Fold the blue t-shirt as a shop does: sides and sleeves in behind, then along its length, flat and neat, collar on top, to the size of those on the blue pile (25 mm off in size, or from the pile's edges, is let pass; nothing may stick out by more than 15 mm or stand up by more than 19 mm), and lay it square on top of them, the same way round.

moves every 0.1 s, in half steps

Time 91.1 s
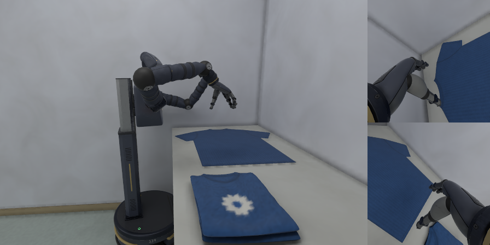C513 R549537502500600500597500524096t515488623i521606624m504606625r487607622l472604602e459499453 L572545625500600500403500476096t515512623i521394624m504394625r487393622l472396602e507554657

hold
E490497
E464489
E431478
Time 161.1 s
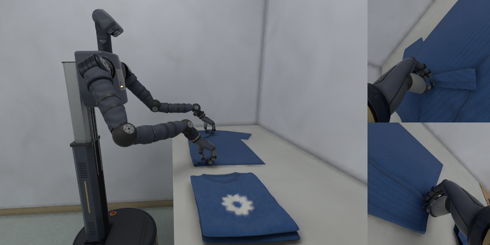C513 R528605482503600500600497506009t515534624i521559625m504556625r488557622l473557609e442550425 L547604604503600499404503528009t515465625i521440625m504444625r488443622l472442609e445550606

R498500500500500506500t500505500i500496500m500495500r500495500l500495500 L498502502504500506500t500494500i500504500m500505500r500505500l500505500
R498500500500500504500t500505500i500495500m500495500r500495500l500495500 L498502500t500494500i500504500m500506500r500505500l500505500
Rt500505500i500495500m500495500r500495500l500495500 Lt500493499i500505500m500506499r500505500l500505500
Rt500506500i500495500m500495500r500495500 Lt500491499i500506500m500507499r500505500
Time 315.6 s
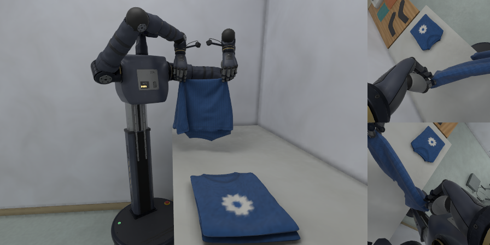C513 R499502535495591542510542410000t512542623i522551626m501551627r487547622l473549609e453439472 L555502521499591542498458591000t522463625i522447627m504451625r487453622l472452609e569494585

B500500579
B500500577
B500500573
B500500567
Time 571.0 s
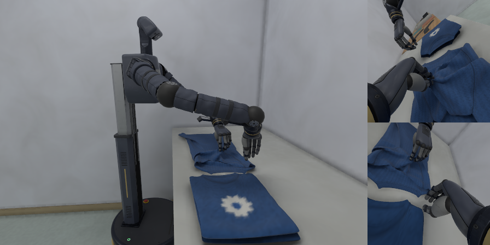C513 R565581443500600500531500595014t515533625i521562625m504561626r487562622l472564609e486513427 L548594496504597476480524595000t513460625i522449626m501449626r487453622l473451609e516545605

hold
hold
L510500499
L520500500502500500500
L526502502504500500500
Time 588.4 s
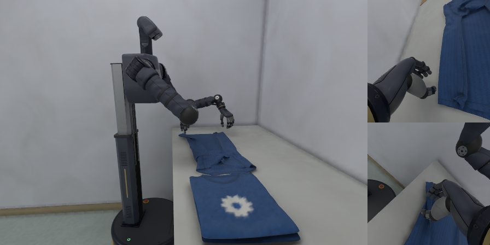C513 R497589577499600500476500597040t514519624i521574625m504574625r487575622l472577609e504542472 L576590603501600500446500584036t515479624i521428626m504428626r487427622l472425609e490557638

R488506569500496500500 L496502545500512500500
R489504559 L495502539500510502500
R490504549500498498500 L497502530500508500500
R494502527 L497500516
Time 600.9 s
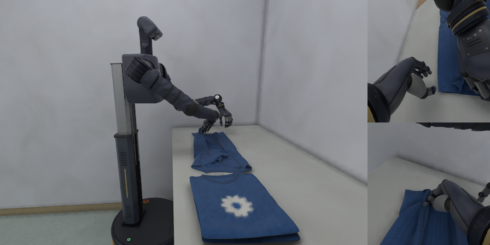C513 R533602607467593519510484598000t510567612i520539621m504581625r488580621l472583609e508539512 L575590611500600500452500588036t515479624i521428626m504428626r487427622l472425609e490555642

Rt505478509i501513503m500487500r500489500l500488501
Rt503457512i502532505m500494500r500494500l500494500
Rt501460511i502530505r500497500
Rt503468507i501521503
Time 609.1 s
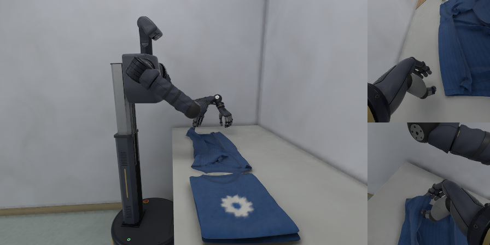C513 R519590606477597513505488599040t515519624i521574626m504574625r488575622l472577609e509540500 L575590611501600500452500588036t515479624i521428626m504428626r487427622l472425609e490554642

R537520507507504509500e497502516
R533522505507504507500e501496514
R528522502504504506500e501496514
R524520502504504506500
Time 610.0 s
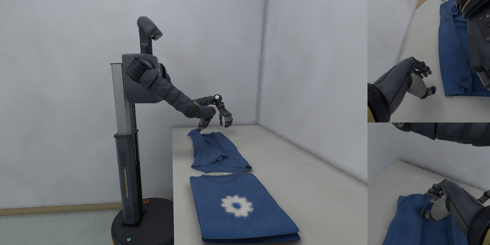C513 R528596607470594519510483598040t515519624i521574626m504574625r488575622l472577609e508541505 L575590611500600500452500588036t515479624i521428626m504428626r487427622l472425609e490554642

hold
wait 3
R506502500498500498500
R510508501
R514512503496498496500
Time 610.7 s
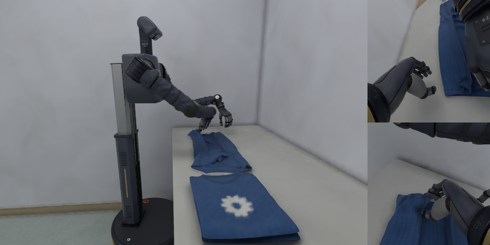C513 R530597607471594517509485598040t515519624i521574626m504574625r488575622l472577609e508540506 L575590611500600500452500588036t515479624i521428626m504428626r487427622l472425609e490554642

R514514503496498494500
R516514501496498494500
R514516501494500495500
R510516503494500495500
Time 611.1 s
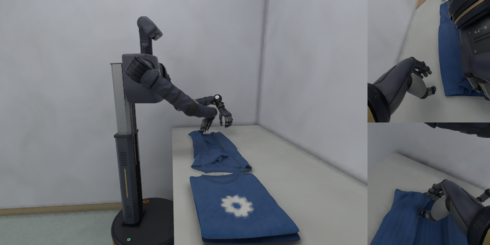C513 R533601608475596513508489599040t515519624i521574626m504574625r488575622l472577609e508539510 L575590611500600500452500588036t515479624i521428626m504428626r487427622l472425609e490554642

R508514501
R504506502498498498500
R500502500
hold
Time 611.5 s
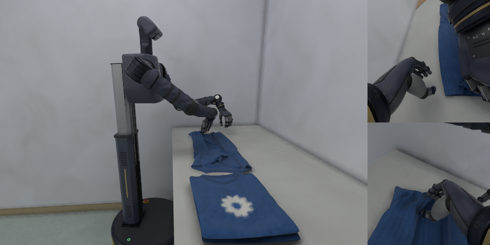C513 R534602608476596511507490599040t515519624i521574626m504574625r488575622l472577609e508538512 L575590611500600500452500588036t515479624i521428626m504428626r487427622l472425609e490554642

R500500498
hold
hold
Ri500515500m500492501
Ri500516500
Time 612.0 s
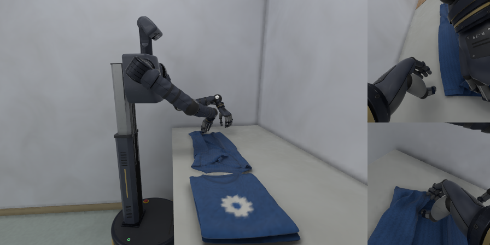C513 R534602608476596511507490599042t515519624i521583626m503570626r488575622l472577609e508539512 L575590611500600500452500588036t515479624i521428626m504428626r487427622l472425609e490554642

Ri500516499m500491500
Ri500510500m500491499
Ri500506500
hold
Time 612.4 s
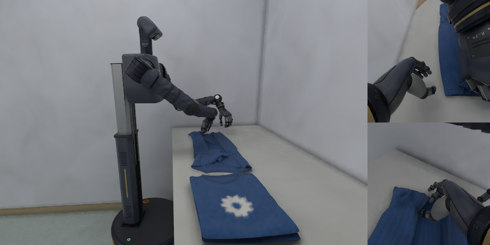C513 R534602608476596511507490599044t515519624i521596626m503561626r488575622l472577609e508539512 L575590611500600500452500588036t515479624i521428626m504428626r487427622l472425609e490554642

hold
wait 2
R500492500500500498500
R498482500500500496500
R498474500500500494500
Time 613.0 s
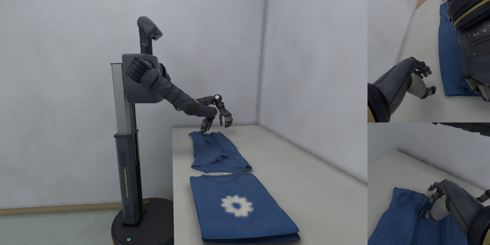C513 R534601608477597511507490599044t515519624i521596626m504560625r488575622l472577609e509538511 L575590611500600500452500588036t515479624i521428626m504428626r487427622l472425609e490554642

R500470500500500494500
R500468500500500496500
R500468500498500496500
R498472500498500494500e517480489
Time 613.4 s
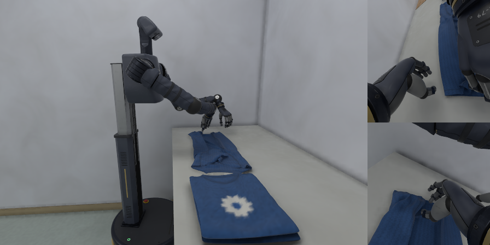C513 R534594608481598510506491599044t515519624i521596626m504560625r488575622l472577609e511535508 L575590611500600500452500588036t515479624i521428626m504428626r487427622l472425609e490554642

R498478500
hold
R500496498
hold
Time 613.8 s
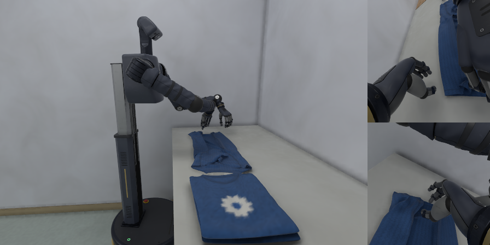C513 R534591607483598510506491599044t515519624i521596626m504560625r488575622l472577609e513533507 L575590611500600500452500588036t515479624i521428626m504428626r487427622l472425609e490555642

hold
R495496482500498498500t500503500i500497500m500501500r500495500l500496500
R489492465500498496500t500511500i500489500r500487500l500488500
R486488451498498496500i500489500r500487500l500488500
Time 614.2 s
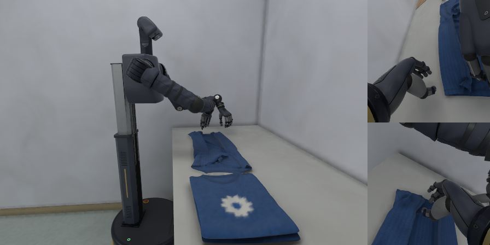C513 R532590603485598509505492600034t515526624i521588626m504560625r488566622l472569610e514533502 L575590611500600500452501588036t515479624i521428626m504428626r487427622l472425609e490555642

R483488445498498496500t500510500i500490500r500494500l501495500
R483488441498496496500t500502500i500489500r500497500l501497500
R483488437498496496500t500502500i500489500
R480486431498496496500t500502500i500488500e502486428
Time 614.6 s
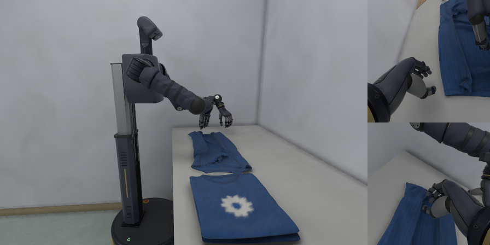C513 R529587589488599507503493600022t515531624i521575626m503560625r488561622l473564609e515533488 L575590611500600500452501588036t515479624i521428626m504428626r487427622l472425609e490555642

R478486428498496496500t500502500i500487500
R480488423498496496500t500499500i500493500
R477490418498496494500t501509498i500497499m501498499
R477492414498496494500t500501500i500495500m501500500
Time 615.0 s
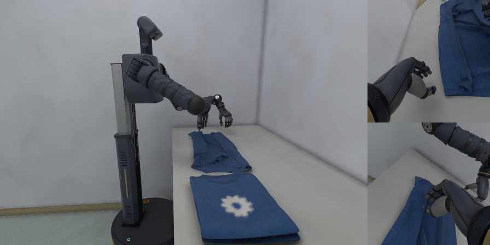C513 R524585572492600506500494600011t516536623i521565625m504560625r488561622l473564609e513530471 L575590611500600500452501588036t515479624i521428626m504428626r487427622l472425609e490555642

R475494412496496494500t500505499i500494499m500499500
R476496410496496496500t501510496i499491497m500497498e473478418
R476498408498496498500t500497501i500499500m500501500e467476418
R476500406t499493502
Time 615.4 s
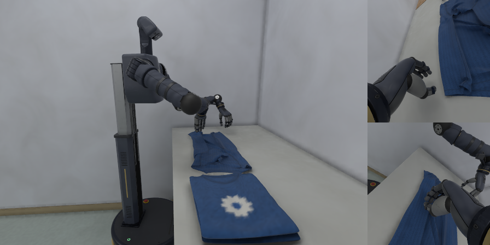C513 R519584552495600504497496600006t516538623i521559625m504559625r488561622l473564609e506526453 L575590611500600500452501588036t515479624i521428626m504428626r487427622l472425609e490555642

R476502404500498498500
R476500404498498498500
R476500404498496500500
R476502404
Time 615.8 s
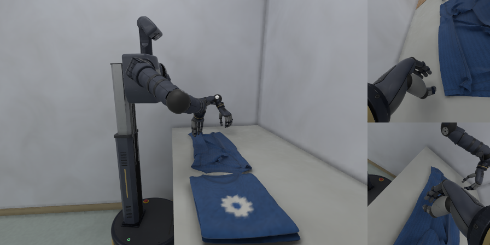C513 R514584534496600503495497600013t515533624i521561625m504561625r488561622l473564609e494521436 L575590611500600500452501588036t515479624i521428626m504428626r487427622l472425609e490555642

R478504405500498500500
R478504407500498498500
R478504409498498498500
R479504411498498498500e436462457
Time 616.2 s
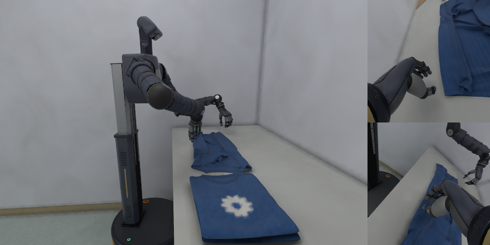C513 R509585514498600503494497600013t515533624i521561625m504561625r488561622l473564609e478515423 L575590611500600500452501588036t515479624i521428626m504428626r487427622l472425609e490555642

R481504415
R483504419500498500500
R484506423498496500500
R484506427
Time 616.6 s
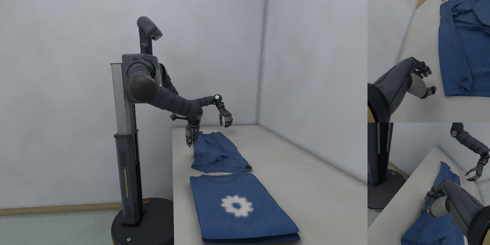C513 R505586494499600502492498600013t515533624i521561625m504561625r488561622l473564609e464507416 L575590611500600500452500588036t515479624i521428626m504428626r487427622l472425609e490555642

R484506433
R487506439500498498500
R487506443
R490506449
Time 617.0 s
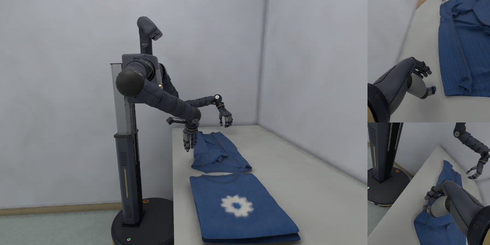C513 R502587482500600502491498600013t515533624i521561625m504561625r488561622l473564609e455502413 L575590611500600500452500588036t515479624i521428626m504428626r487427622l472425609e490555642

R490506457
R494504474
hold
hold
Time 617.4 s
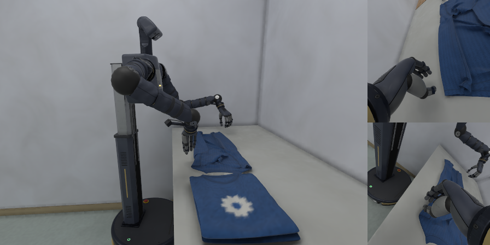C513 R501588476500600502491498600013t515533624i521561625m504561625r488561622l473564609e451500412 L575590611501600500452500588036t515479624i521428626m504428626r487427622l472425609e490555642

hold
R504500502 L500500498500492500500t500492500i500509500m500509500r500509500l500508500
R506502501 L500500496500486500500t501496500i500502500m500502500r500506500l500507500
R506504501 L498500494500482500500t501484497i500508498m500504499r500506500l501507500
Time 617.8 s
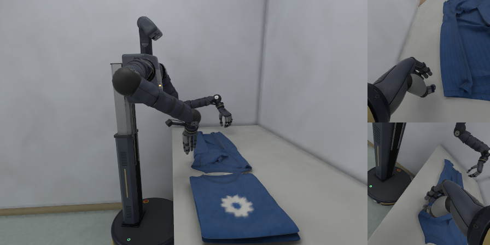C513 R502588477499600502491498600013t515533624i521561625m504561625r488561622l473564609e452501412 L575590610500600500446500584027t515474624i521432625m504432626r487434622l472431609e489555642

R508504503 L495500492500480500500t500496500i500506500m500506500r500505500l501505500
R510506503 L493500493500476500500i500504500m500505500l500505500
R510506503 L491498493500474498500t500501501i500503500m500505500
R510506503 L489500493500472498500t500496499i500503499m500502499e471520484
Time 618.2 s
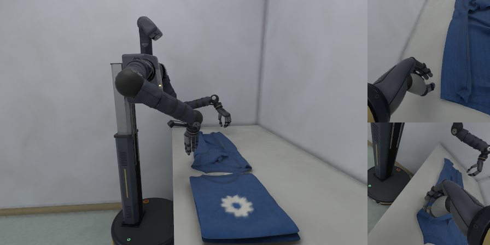C513 R504589477499600502491498600013t515533624i521561625m504561625r488561622l473564609e454502413 L574590609501600500432501573016t515469624i521438625m504438625r487438622l472437609e484558641

R510506503 L485500491500470500500t502481494i499510497m500506498
R512506503 L483500491500468500500t500497500i500501500m500501500
R512506503 L479500492500468500500t501491497i500504499m500504499
R512506505 L477500490500468500500t499509503i501495502m500498501
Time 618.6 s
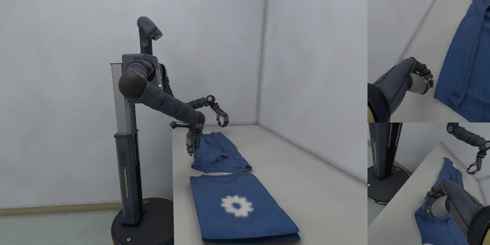C513 R506591478499600502491498600013t515533624i521561625m504561625r488561622l473564609e457504413 L570590607501600500416501555000t516458621i521444624m504442624r487438622l472437609e477562637

R512506505 L475500492500466500500
R512508505 L473500492500466498500t499509503
R514508503 L471500492500466498500
R512506503 L469500493500466500500
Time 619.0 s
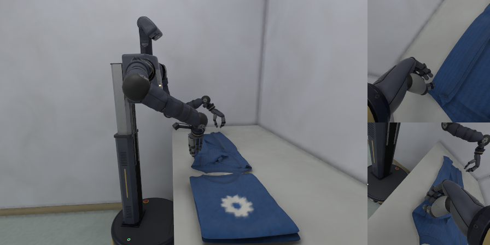C513 R509592479499600502491498600013t515533624i521561625m504561625r488561622l473564609e459506414 L564590605502600500405502531013t515467624i521439625m504440625r487438622l472437609e468567632

R512506503 L467502493500468500500
R512506505e516502505 L463502493500468500500
R512506505 L459504495500470502500
R510506503 L455504496500472502500e456508478
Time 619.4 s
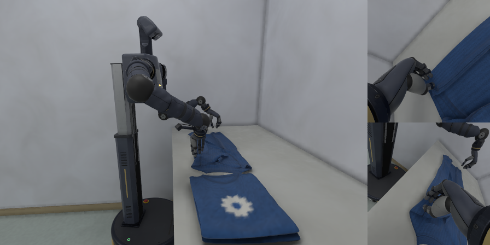C513 R512594480499600502491498600013t515533624i521561625m504561625r488561622l473564609e462507415 L556591604502600500400502508013t515467625i521439625m504439625r487438622l472437609e459569624

R508506503 L455506496500474500500e455504496
R508504503 L457504496500476500500e461498509
R508504501 L459504495502478500500e465496513
R508504501 L461504495500480500500e468498499
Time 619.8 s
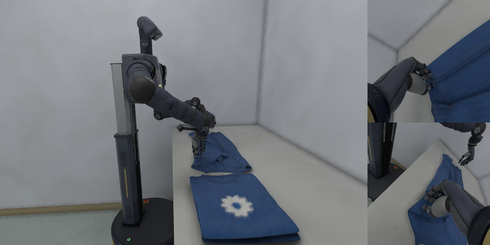C513 R514595480499600502491498600013t515533624i521561625m504561625r488561622l473564609e464508416 L547592603502600500400502491013t515467625i521439625m504439625r487438622l472437609e450570625

R506504501 L468504497500484500500
R504502502 L482502498
L494500499500498502500
hold
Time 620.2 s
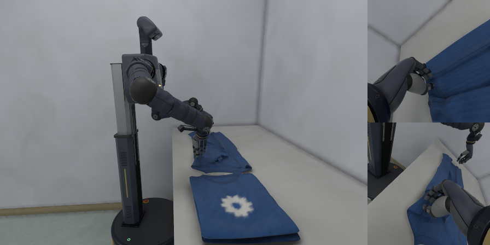C513 R514595480499600502491498600013t515533624i521561625m504561625r488561622l473564609e465509416 L543592603502600500401502485013t515467625i521439625m504439625r487438622l472437609e446570623

hold
R500504500 L488502499
R502508500 L474502498
R502510502 L464502497e465490517
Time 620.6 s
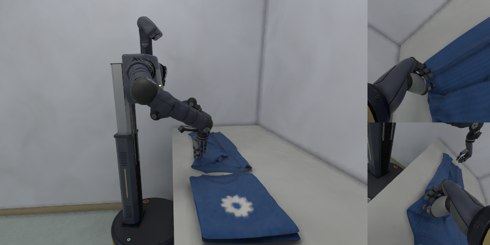C513 R515596480499600502491498600013t515533624i521561625m504561625r488561622l473564609e465509416 L541592603502600500401502485013t515467625i521439625m504439625r487438622l472437609e443569623

R502512504 L460504497e462488521
R502514504 L460508499e457488512
R502514504 L460512499e454488504
R504516502 L462514497e456488502
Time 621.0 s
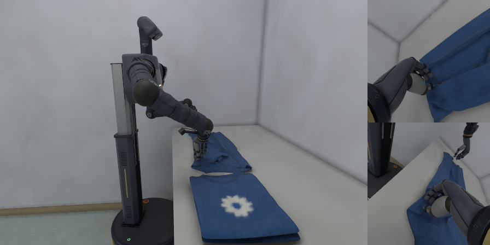C513 R515599481499600502491498600013t515533624i521561625m504561625r488561622l473564609e467511417 L531594602502600500401502485013t515467625i521439625m504439625r487438622l472437609e434567626

R504516502 L466516497e460488501
R504516502 L472520498e466488501
R504516504 L478524500e470488500
R504514504 L482530499e474490500
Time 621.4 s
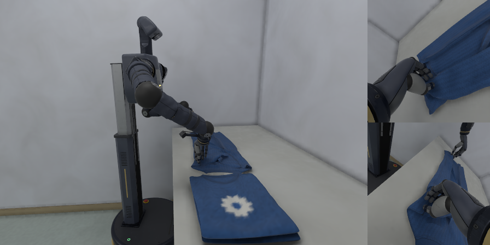C513 R516603482499600502491498600013t515533624i521561625m504561625r488561622l473564609e468513418 L525599602502600500401502485013t515467625i521439625m504439625r487438622l472437609e426564626

R502512502 L486534501
R502512502 L490532501
R502510502 L494528500
L496518500
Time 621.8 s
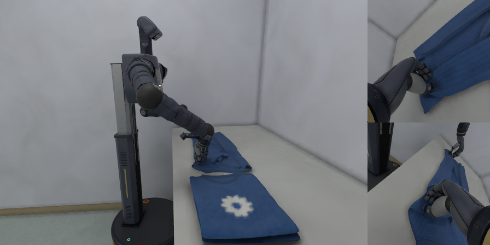C513 R517605482499600502491498600013t515533624i521560625m504561625r488561622l473564609e469514419 L523605602502600500401502485012t515467624i521439625m504440625r487438622l472437609e423563626

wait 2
Li499500500
Ri500501500
R502502498500498500500 Lt500502500
R504502496
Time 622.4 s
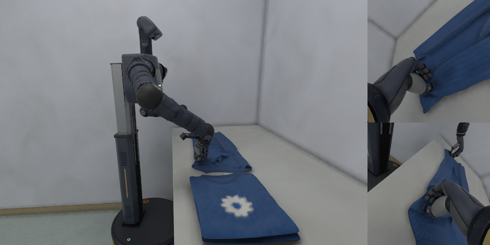C513 R517605482499600502490498600013t515533624i521561625m504561625r488561622l473564609e469514419 L523605602502600500401502485012t515466624i521439625m504439625r487438622l472437609e423563626

R505502492500496500500
R507502487m499501500 Lt500503501
R509502485498496500500
R509502483498494500500 Li501501500m500499500
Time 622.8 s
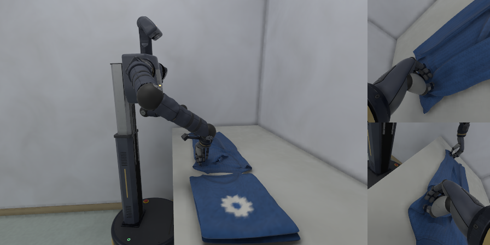C513 R518605480499600502488498599013t515534624i521561625m504561625r488561622l473564609e470515419 L523605602502600500401502485013t515467624i520439625m504439625r487438622l472437609e423563626

R511502483500492500500
R511502483500494500500 Lt500503501
R509502485500494500500 Lm500500501
R507502485t500498501m501499501
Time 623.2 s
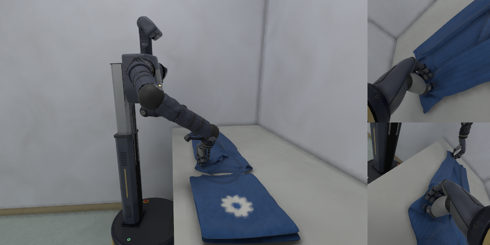C513 R520605477499600502483498599013t515534624i521561625m503562625r488561622l473564609e471515420 L523605602502600500401502485012t515467624i521440625m504439625r487438622l472437609e423563626

R507502487500496500500
R507502489498496500500i500499500
R505502492 Lt500504501i499500500
Rt500498500
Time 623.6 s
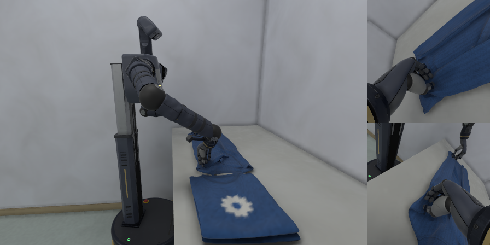C513 R521605475499600502481498598013t515533625i521561625m504561626r488561622l473564609e471515420 L523605602502600500401502485012t515467624i521440625m504439626r487438622l472437609e423563626

Rm500499499
Rt500498500
Li500499500
hold
Ri500501500 Lm500499500
hold
R502502498500498500500 Li501500500
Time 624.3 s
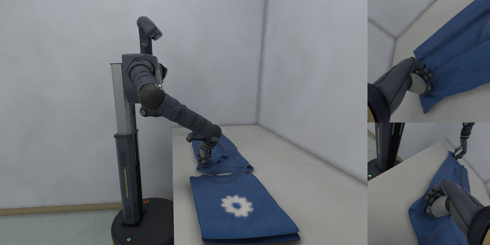C513 R521605474499600502480498598013t515533624i521561625m504560625r488561622l473564609e471515420 L523605602502600500401502485013t515467624i521439625m504439625r487438622l472437609e423563626

R502502496m499500500
R503502492500498500500
R503502488500498500500 Lt500504501
R503502488500498500500i499500501
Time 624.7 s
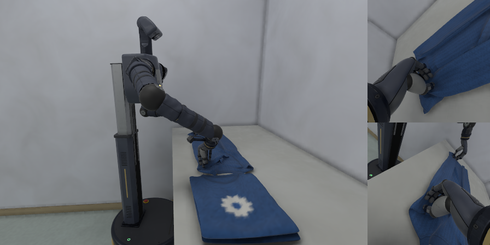C513 R522605473499600502479498598013t515533624i521561625m503561625r488561622l473564609e472515420 L523605602502600500401502485013t515467624i522439625m504439625r487438622l472437609e423563626

R503502486500498500500 Lm501499500
R503502488500498500500m501501500
R501502490500498500500 Li499500500
R501502492i501499499 Lm500499500
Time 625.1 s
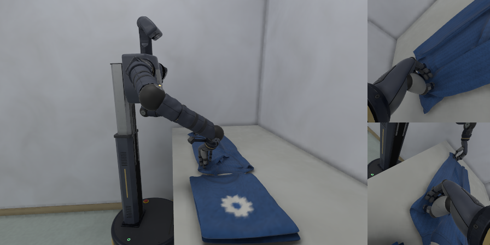C513 R522605471499600502477498597014t515533624i520562626m504561625r488561622l473564609e471515420 L523605602502600500401502485013t515467624i521439625m505439625r487438622l472437609e423563626

R501502494498498500500 Lt500505501
Rt500498501 Lm499500500
R500502500500500500500m500499500
Ri500499500
Rt500498500
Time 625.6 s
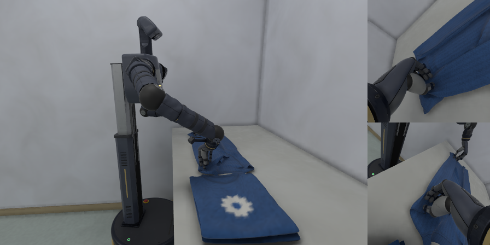C513 R522605470499600502477498597013t515533625i521561626m504561625r488561622l473564609e471515420 L523605602502600500401502485013t515467625i521439625m504439625r487438622l472437609e423563626

L500500500t500504500m500500501
Ri500499499 L502488502500502500500
L504476502i501500500
Rm499500500 L508468501500502500500
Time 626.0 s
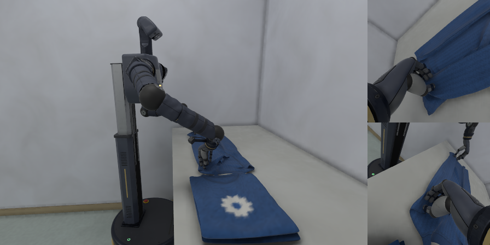C513 R522605470499600502477498597013t515532624i521560625m504561625r488561622l473564609e471515420 L524602602502600500401502486017t515471624i521439625m504439626r487438622l472437609e423563627

L510470499500504500500t500498500
L512476501500506500500t500496500
L516484503500508500500
Ri500500501 L524492502500510500500
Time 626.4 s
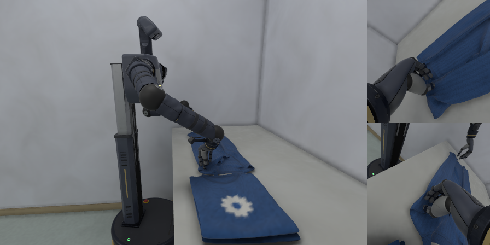C513 R522605470499600502477498597013t515532624i521560625m503561625r488561622l473564609e471515420 L527597602502600500400502491014t515468625i522439625m504439626r487438622l472437609e427564629

L532496503500514500500
Rm501500500 L540498503500514500500
Ri500501500 L547498504500514500500
L553498506500516500500
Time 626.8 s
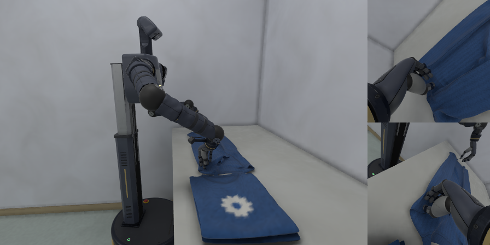C513 R522605470499600502477498597013t515532624i521560625m504561625r488561622l473564609e471515420 L536596603502600500400502502013t515467625i522439625m504439626r487438622l472437609e437565634

L559498505500516500500
L563498505500516500500
L563498507500516500500
Rt500499500 L561498507500516498500
